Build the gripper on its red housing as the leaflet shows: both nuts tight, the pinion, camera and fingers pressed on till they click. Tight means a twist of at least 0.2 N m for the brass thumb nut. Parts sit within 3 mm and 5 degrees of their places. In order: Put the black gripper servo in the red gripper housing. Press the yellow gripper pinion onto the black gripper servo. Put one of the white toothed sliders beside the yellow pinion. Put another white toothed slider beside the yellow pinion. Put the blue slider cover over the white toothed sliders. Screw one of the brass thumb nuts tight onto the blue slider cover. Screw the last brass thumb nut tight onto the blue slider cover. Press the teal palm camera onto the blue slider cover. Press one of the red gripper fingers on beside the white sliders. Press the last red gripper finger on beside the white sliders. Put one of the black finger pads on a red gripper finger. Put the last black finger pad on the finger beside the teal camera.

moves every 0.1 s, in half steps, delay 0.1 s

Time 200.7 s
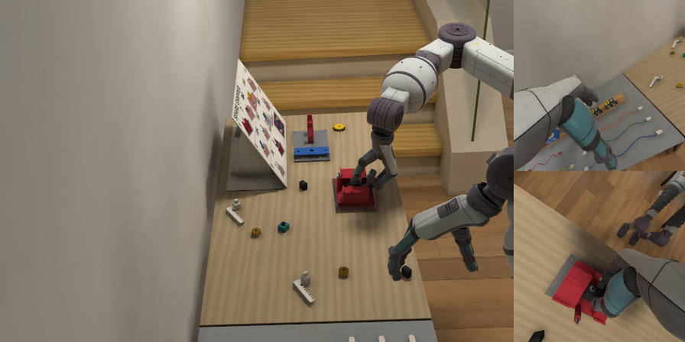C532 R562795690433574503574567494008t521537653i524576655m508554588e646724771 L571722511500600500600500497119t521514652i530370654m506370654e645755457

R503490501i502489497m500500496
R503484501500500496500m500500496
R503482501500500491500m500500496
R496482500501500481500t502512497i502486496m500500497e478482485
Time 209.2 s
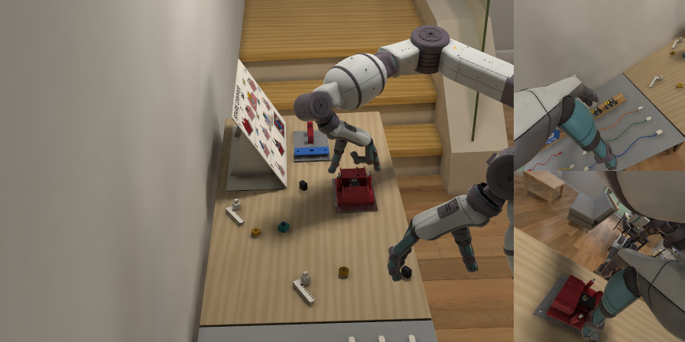C532 R558781693503600500600497491076t521491653i522621655m508555593e620716749 L571722510500600500600500497119t521514652i530370654m506370654e645755457

R497482598501536502500i500490500e547494543
R498480611502540499500i500490500e553504546
R499486617500544500500t500501498i500489494e550512545
R499496617501544502500t500504499i501489488e551512543
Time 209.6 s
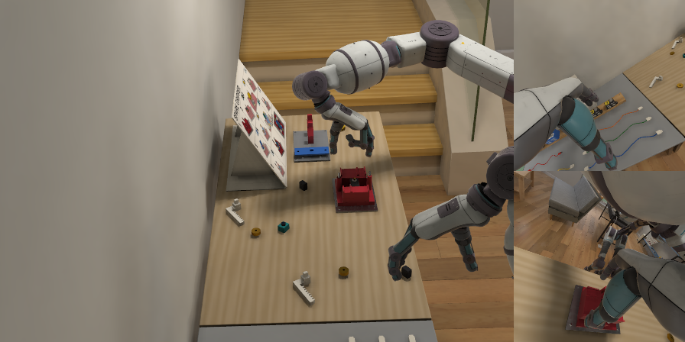C532 R557777713502600500594498466058t522503654i522608655m508555593e630716758 L571721511500600500600500497119t521514652i530370654m506370654e645755457

R499500617503542501500t500508500i503490484e547510536
R501502616503542501500t500509499i501497492e543510531
R501504616503544501500t500510493i501498494e541510528
R499504617501544502500t501511486i500499497e536510524
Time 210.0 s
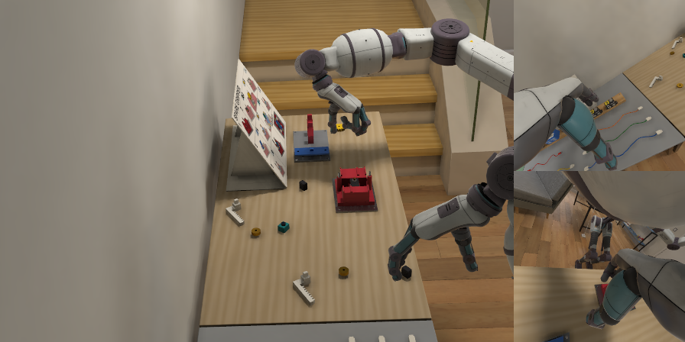C532 R557776739502600499577498437044t522509653i524594639m508555593e640719767 L571722511500600500600500497119t521514652i530370654m506370654e645756457

R498508616501542502500t502510484i500500499e526510518
R499512613503542501500t501509497i501495498m500499499e524512514
R498524608503544501500t499497503i500500499m500499500e516516512
R499538606503544501500t500500496e512520509
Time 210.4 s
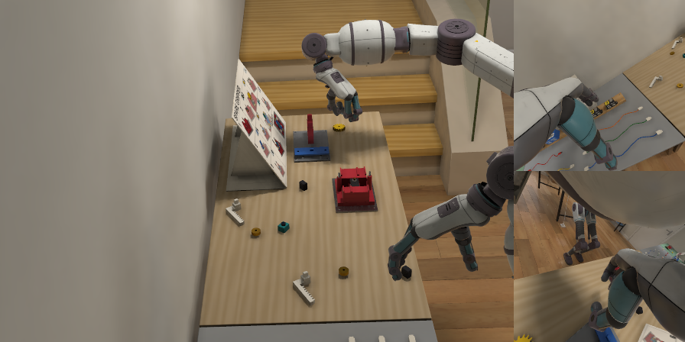C532 R557778764502600499552498415030t524523639i524593637m508555593e646722771 L571721511500600500600500497119t521514652i530370654m506370654e646755457

R498554599504542503500t500504496i500498500m500500499e511526508
R499566592504542503500t500499496i500501500m500501500e508530507
R499566581501538502500t500500498i500500499e499530503
R497558568501532502500t501499496i500502500m500500501e494526497
